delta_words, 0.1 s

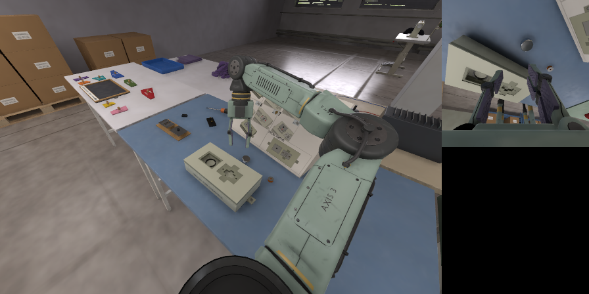R 69 386 458, 0 95 -32, 99 -6 -15, 48. Base. Head 12 42. Camera 503, 0 67 74, 100 0 0

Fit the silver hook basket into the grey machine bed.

R right 31 down 17 away 12 tipnear 5 ccw 9 tipleft 3 B500500500
